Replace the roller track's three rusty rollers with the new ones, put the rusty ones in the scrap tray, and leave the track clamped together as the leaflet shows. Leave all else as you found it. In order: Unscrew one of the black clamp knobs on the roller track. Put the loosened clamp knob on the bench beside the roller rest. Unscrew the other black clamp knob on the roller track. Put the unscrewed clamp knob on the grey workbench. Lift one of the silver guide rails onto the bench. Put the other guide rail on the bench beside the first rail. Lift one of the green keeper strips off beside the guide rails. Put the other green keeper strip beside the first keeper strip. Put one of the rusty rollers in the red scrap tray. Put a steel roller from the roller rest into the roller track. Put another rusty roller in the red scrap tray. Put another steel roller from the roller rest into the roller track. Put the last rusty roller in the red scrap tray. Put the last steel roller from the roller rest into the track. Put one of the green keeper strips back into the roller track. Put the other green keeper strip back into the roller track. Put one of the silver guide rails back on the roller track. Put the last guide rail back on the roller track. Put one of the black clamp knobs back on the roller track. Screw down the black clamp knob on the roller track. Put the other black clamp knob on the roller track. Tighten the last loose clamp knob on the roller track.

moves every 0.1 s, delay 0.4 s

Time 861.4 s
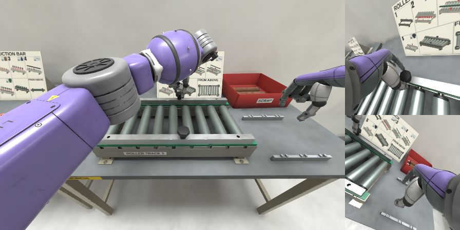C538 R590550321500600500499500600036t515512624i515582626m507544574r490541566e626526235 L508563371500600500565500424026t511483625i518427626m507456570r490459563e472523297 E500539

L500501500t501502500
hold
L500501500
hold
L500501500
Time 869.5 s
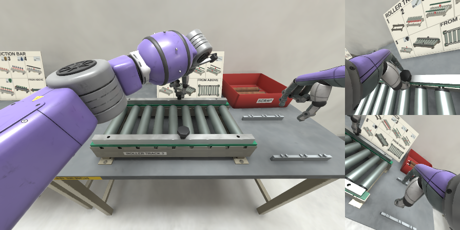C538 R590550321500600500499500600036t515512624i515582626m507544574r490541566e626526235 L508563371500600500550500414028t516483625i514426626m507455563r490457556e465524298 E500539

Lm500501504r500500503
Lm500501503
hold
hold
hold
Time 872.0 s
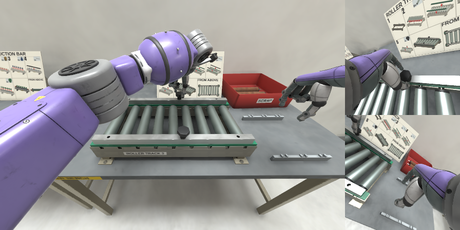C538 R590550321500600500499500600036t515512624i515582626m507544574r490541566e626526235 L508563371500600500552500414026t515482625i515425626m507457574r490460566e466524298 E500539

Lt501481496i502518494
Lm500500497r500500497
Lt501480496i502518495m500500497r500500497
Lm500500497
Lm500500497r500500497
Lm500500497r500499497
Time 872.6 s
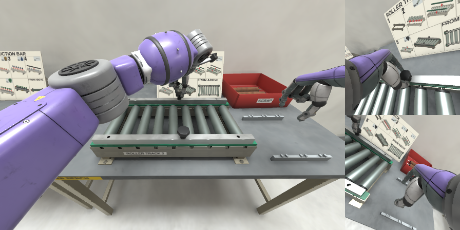C538 R590550321500600500499500600036t515512624i515582626m507544574r490541566e626526235 L508563371500600500552500414020t515479624i514431625m507457571r490460563e466524298 E500539

hold
Lm500500497r500499497
hold
hold
Lm500499498r500499499
hold
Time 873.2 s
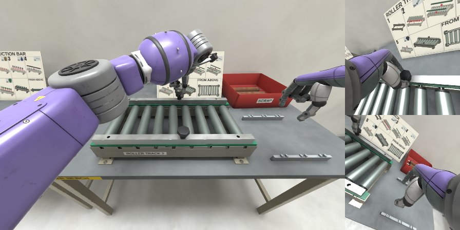C539 R587553318500600500500500600036t515512624i515582626m507544574r490541566e622528231 L505565369500600500551500414019t515478625i514431625m507457567r490459559e462527296 E500539

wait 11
L500500500500502500500
L500500500500506500500
L500500500500510500500
L500500500500511500500
L501500501500511500500
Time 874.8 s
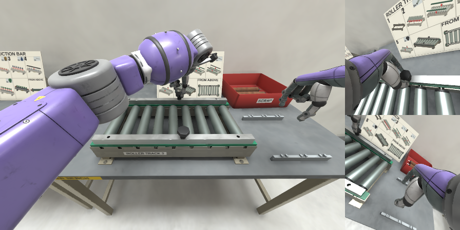C539 R587553318500600500500500600036t515512624i515582626m507544574r490541566e622528231 L505565369500600500551500414020t515478625i514431625m507456563r490458556e462527296 E500539

L501500501500511500500
L501500500500511500500t496482495i503519495m500499499r500499500
L501500499500512500500
L501500500500512499500
L500500500500495500500t492483495
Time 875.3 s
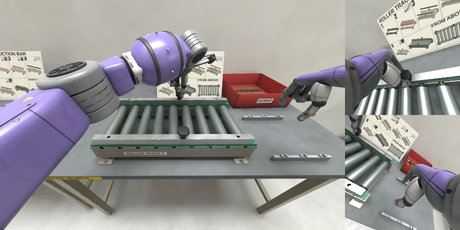C538 R590550321500600500499500600036t515512624i515582626m507544574r490541566e626526235 L508563371500600500536500407020t519478625i514431625m507456563r490458556e460525299 E500539

hold
hold
L499500500
hold
L500500500500500500500t497491498i502510498
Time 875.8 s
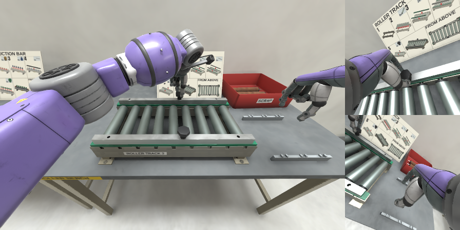C538 R590550321500600500499500600036t515512624i515582626m507544574r490541566e626526235 L508563371499600500530500405020t518477624i514430626m507455562r490457556e457526299 E500539

Lt500499500i500500501
Lt500501500i500499500
L499500500t500501500i500498500
Lt499502500i500498499
Lt499503500i500498500
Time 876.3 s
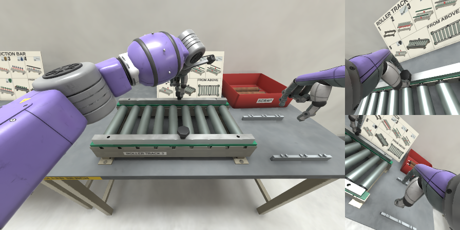C539 R587553318500600500500500600036t515512624i515582626m507544574r490541566e622528231 L505565369499600500530501405021t518478624i514429626m507455562r490457556e455528297 E500539

Lt498504500i500496500m500501504r500502504
Lt498503500i501497500m500502507r500501505
Lt498500500m500501508r500501505
Lm499501507r500501505
Lm499500505r500501505
Li500501500r500501504
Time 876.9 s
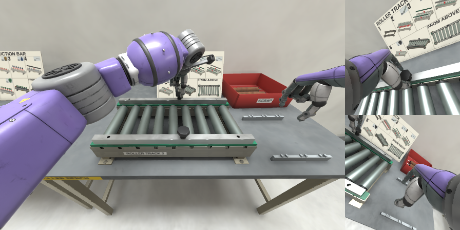C538 R590550321500600500499500600036t515512624i515582626m507544574r490541566e626526235 L508563371499600500531500405027t517482625i514425626m507455564r490458558e458526299 E500539

Lt499500500m500500502
hold
hold
hold
hold
hold
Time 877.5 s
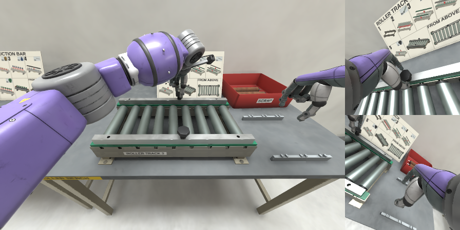C538 R590550321500600500499500600036t515512624i515582626m507544574r490541566e626526235 L508563371499600500531500405026t515482625i515425626m506457574r490460566e458526299 E500539

hold
hold
hold
L500500500500499500500
L500500500500498500500
L501500500
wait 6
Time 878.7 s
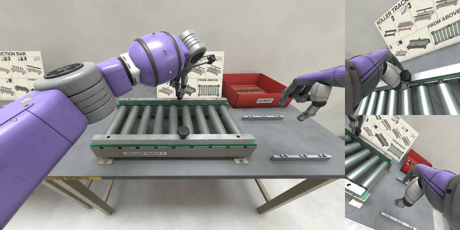C539 R587553318500600500500500600036t515512624i515582626m507544574r490541566e622528231 L505565369499600500531500405026t515482625i515425626m506457574r490460566e455528297 E500539

hold
Lt500495500i500506500
hold
Lt500495500i500506500
Lt500499500i500503500
Lt501486497i502516496m500500499r500500499
Lt502472491i504528490m500500497r500500497
Lt504463486i506537484
Lm500500497r500500497
Lt504463486i506536484m500500497r500500497
Lm500500497
Lm500500497r500500497
hold
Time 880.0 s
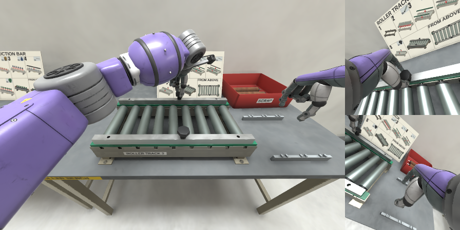C538 R590550321500600500499500600036t515512624i515582626m507544574r490541566e626526235 L508563371499600500532500405019t515477624i515431625m506457572r490459563e458526299 E500539

Lm500500497r500499497
hold
Lm500500497r500499498
hold
Lm500499498r500499499
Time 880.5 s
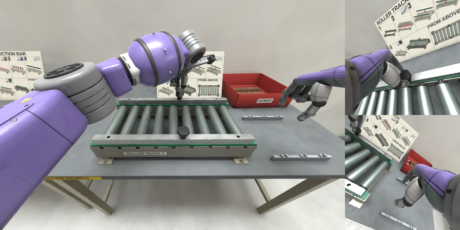C539 R587553318500600500500500600036t515512624i515582626m507544574r490541566e622528231 L505565369499600500531500405018t515477624i515431625m506457567r490459559e455528297 E500539

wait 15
L500500500500502500500
L500500500500507500500
L500500500500510500500
L500500500500510500500
L500500500500511500500
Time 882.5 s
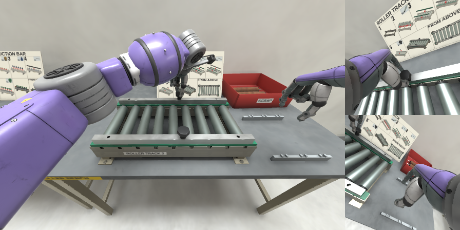C539 R587553318500600500500500600036t515512624i515582626m507544574r490541566e622528231 L505565369499600500531500405019t515477624i515431625m506456563r490457556e455528297 E500539

L501500500500511500500
L501500500500511500500t499464486m500499499r500499499
L501500500500511500500
L501500500500512499500t496464486
L501500500500512499500
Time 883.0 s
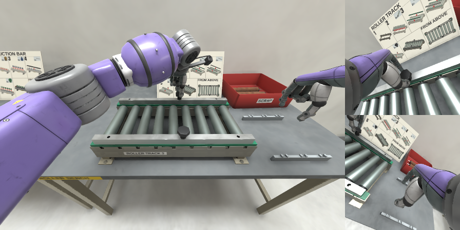C538 R590550321500600500499500600036t515512624i515582626m507544574r490541566e626526235 L508563371499600500516500401019t519477624i514431625m506456563r490457556e454527299 E500539

L501500500501512500500t493464486i507537484
L501500499500512500500
L501500500499496500500t491465486
hold
hold
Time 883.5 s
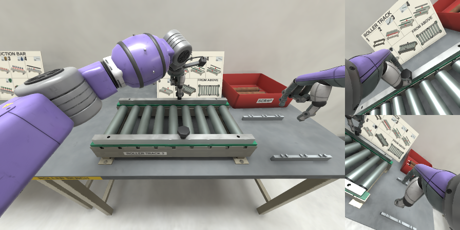C538 R590550321500600500499500600036t515512624i515582626m507544574r490541566e626526235 L507563371499600500497500400018t523476624i514431625m506455562r490457556e449528299 E500539

hold
hold
L500500500500500500500t495481495i503520494
Lt499500500i500501500
Lt500501500i500499500
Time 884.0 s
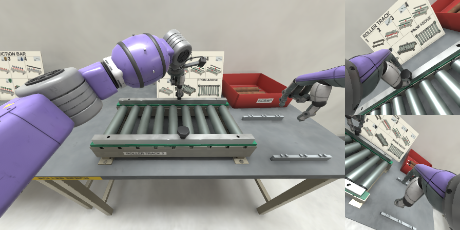C539 R587553318500600500500500600036t515512624i515582626m507544574r490541566e622528231 L505565369499600500496500400019t520476624i514430625m506455562r490457555e446531297 E500539

Lt500501500i500499500
Lt500501500i500498500
Lt500502500i500498500
Lt498505500i501495500m500501504r500502504
Lt496504500i501496500m500502507r500503506
Lt496502500i501499500m500501508r500502507
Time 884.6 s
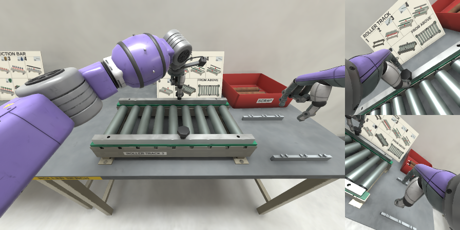C538 R590550321500600500499500600036t515512624i515582626m507544574r490541566e626526235 L507563371499600500497500400023t520479625i514427626m506455562r490457555e449528299 E500539

Lt497500500m500501507r500501506
Lt498499500m500500505r500500504
Lr500500503
Lr500500502
Lm500500501
hold
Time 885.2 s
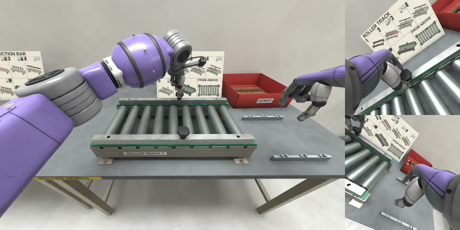C538 R590550321500600500499500600036t515512624i515582626m507544574r490541566e626526235 L507563371499600500497500400027t516483625i515424626m506457571r490459564e449528299 E500539

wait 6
L501500500500499500500
L501500500500498500500
L501500500
hold
L501500500
hold
hold
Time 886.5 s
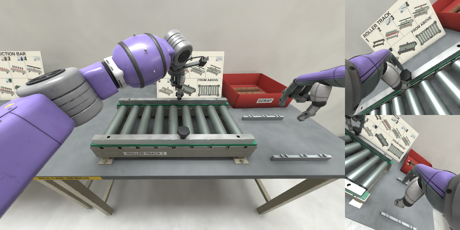C538 R590550321500600500499500600036t515512624i515582626m507544574r490541566e626526235 L507563371499600500499500400026t515482625i515425626m506457574r490459566e450528299 E500539

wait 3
Lt500495500i500506500
hold
Lt500495500i500506500
Lt499500500i500502500
Lt501485497i502517496m500500499r500500499
Lt502469490i504531489m500500497r500500497
Lt505459483i507541481
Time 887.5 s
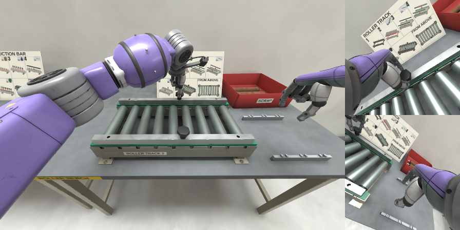C538 R590550321500600500499500600036t515512624i515582626m507544574r490541566e626526235 L508563371499600500499500400022t515479625i515428626m506457574r490459566e450528299 E500539

Lt504460483m500500497r500500497
Lt505459482i508541481m500500497r500500497
Lm500500497
Lm500500497r500500497
hold
Lm500500497r500499497
hold
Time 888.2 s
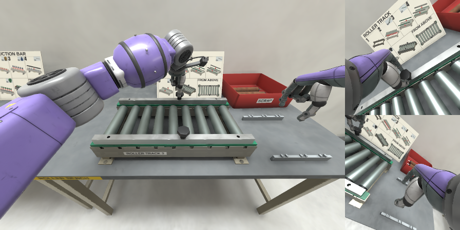C538 R590550321500600500499500600036t515512624i515582626m507544574r490541566e626526235 L508563371499600500499500400017t515476624i514430625m506457570r490459562e450528299 E500539

hold
Lm500499498r500499498
hold
hold
L500500500m500499499r500499499
hold
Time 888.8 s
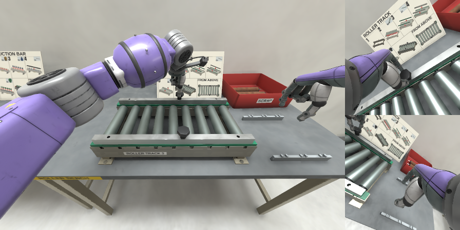C538 R590550321500600500499500600036t515512624i515582626m507544574r490541566e626526235 L508563371499600500499500400018t515476624i514430625m506456564r490458557e450528300 E500539

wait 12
L500500500500502500500
L500500500500507500500
L500500500500510500500
L501500500500510500500
L501500500500510500500
L500500500500511500500t500460483
L501500500500512500500
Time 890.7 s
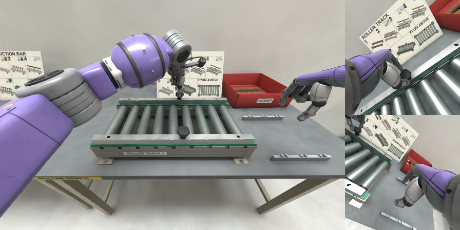C538 R590550321500600500499500600036t515512624i515582626m507544574r490541566e626526235 L507563371499600500492500400018t517475624i514430625m506455563r490457556e449529299 E500539

L501500500500511500500
L500500500500511499500t496460482
L501500500500511499500
L501500500500512500500t493461482i508542480
L501500500500512500500
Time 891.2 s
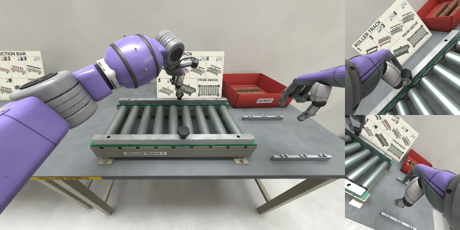C538 R590550321500600500499500600036t515512624i515582626m507544574r490541566e626526235 L507563371498600500473500404018t522475624i514430625m506455563r490457556e446530299 E500539

L501500500500496500500t491461483
hold
hold
hold
hold
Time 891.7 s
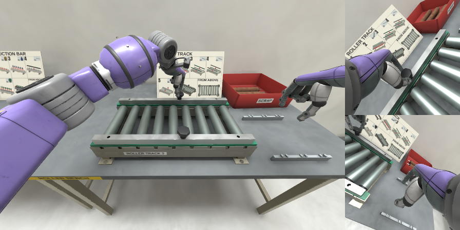C538 R590550321500600500499500600036t515512624i515582626m507544574r490541566e626526235 L507563372499600500458500409017t524474624i514430625m506455563r490457556e444531299 E500539

Lt496479494i504523493
Lt500499500i500501500
Lt500501500i500499500
Lt499501500i500498500
Lt499501500i500498500
Lt499502500i500498500
Lt497507500i501494500m500501504r500502504
Lt495506500i501496500m500502507r500501505
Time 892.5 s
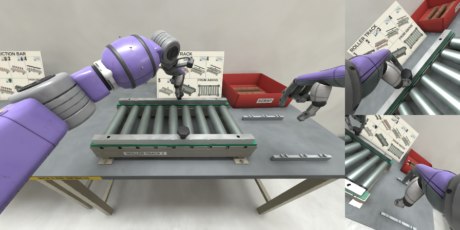C538 R590550321500600500499500600036t515512624i515582626m507544574r490541566e626526235 L507563372499600500465500406021t522477625i514428626m506455563r490457556e444531299 E500539

Lt495503500i501499500m500502508r500501506
Li500502500m500500506r500501506
Lt498499500m500499504r500501505
Lt499499500m500499503r500501504
hold
hold
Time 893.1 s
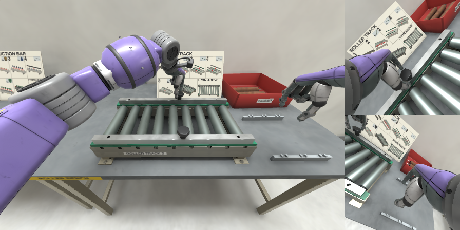C538 R590550321500600500499500600036t515512624i515582626m507544574r490541566e626526235 L507563372499600500464500407028t517483625i515423626m506457570r490458561e444531299 E500539

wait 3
L501501500500499499500
L502502500
L502503499500499499500
L503503499
L502502500500499500500
hold
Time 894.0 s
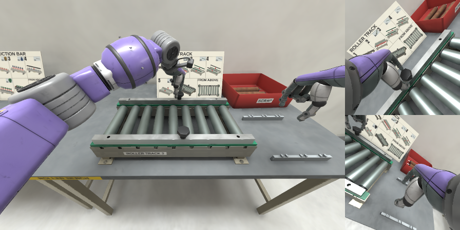C538 R590550321500600500499500600036t515512624i515582626m507544574r490541566e626526235 L507563372499600500465500406027t515482625i515424626m506456574r490459566e444531299 E500539

hold
hold
Lt499495500i500506500
hold
Lt500495500i500506500
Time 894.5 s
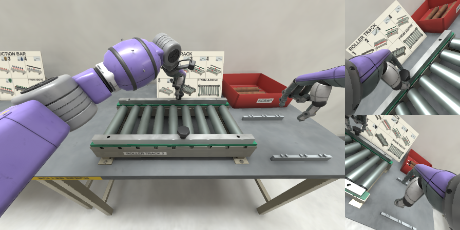C538 R590550321500600500499500600036t515512624i515582626m507544574r490541566e626526235 L508564371500600500466500406027t515482625i515424626m506456574r490459566e445532299 E500539

Lt500499500i500502500
Lt501484496i502517496m500500499r500500499
Lt503469490i505531489m500500497r500500497
Lt505459483i507541481
Lm500500497r500500497
Lt504459483i506541481m500500497r500500497
Lt504460483m500500497
Lm500500497r500500497
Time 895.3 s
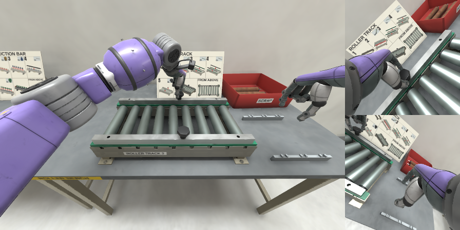C538 R590550321500600500499500600036t515512624i515582626m507544574r490541566e626526235 L508564371500600500466500406019t515477624i516429625m507456572r490459564e445532299 E500539

hold
Lm500500497r500499497
hold
hold
L500500500500503500500m500500497r500499498
L500500500500506500500
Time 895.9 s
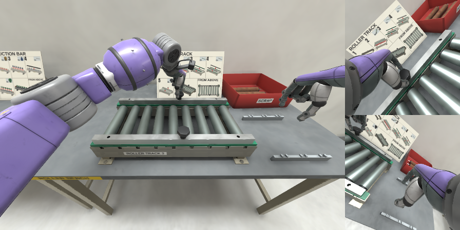C538 R590550321500600500499500600036t515512624i515582626m507544574r490541566e626526235 L508564371500600500466500406019t515476624i515429625m507456567r490459560e445532299 E500539

L501500500500507499500
L501500500500506499500
L501500500500506500500
L501500500500507500500
L502500499500508500500
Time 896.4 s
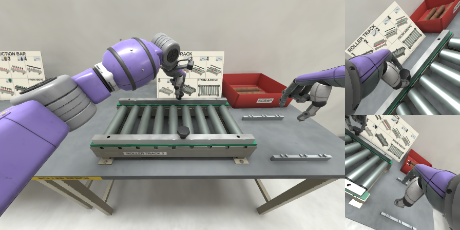C538 R590550321500600500499500600036t515512624i515582626m507544574r490541566e626526235 L508564371500600500462500407018t516476624i515429625m507456563r490458556e444532299 E500539

L502500499500507500500
L501500500500507500500t499461483m500499500r500499500
L502500499500508500500
L502500499500508500500
L502500499500507499500
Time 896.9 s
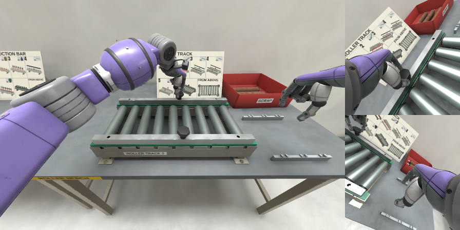C538 R590550321500600500499500600036t515512624i515582626m507544574r490541566e626526235 L508564371500600500452500413018t519476624i514429625m507456563r490458556e444533299 E500539

L502500499500507499500t495461483i508542480
L502500499500508500500
L503500498500507500500
L503500498500505500500t492461483
L503500498499504500500
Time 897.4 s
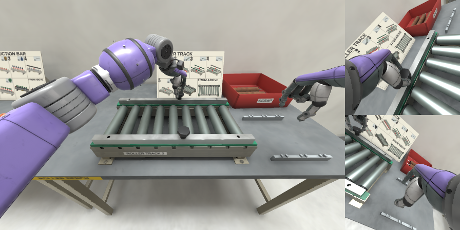C538 R590550321500600500499500600036t515512624i515582626m507544574r490541566e626526235 L508564372500600500442500419018t522476624i514429625m507455563r490457556e444533299 E500539

L503500498499504500500
L502500498500504500500
L502500498500504500500t492461483
L502500498500504500500
L502500498500504500500t491461483
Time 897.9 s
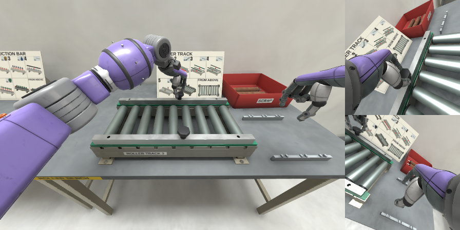C538 R590550321500600500499500600036t515512624i515582626m507544574r490541566e626526235 L508564372500600500436500424018t522475624i514429625m507455563r490457556e445533299 E500539

L502500499500504499500
L502500499499504500500t490461483
L502500498499504500500
L502500498500504500500t490461483i508543479
L502500499500506500500
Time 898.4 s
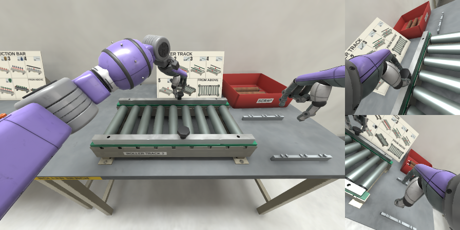C538 R590550321500600500499500600036t515512624i515582626m507544574r490541566e626526235 L508564372500600501432500426018t521475624i514429625m507455563r490457556e445534299 E500539

L502500499500508500500
L501500499500508500500
L501500499500508500500t490461483
L501500499500509500500
L502500499500509500500
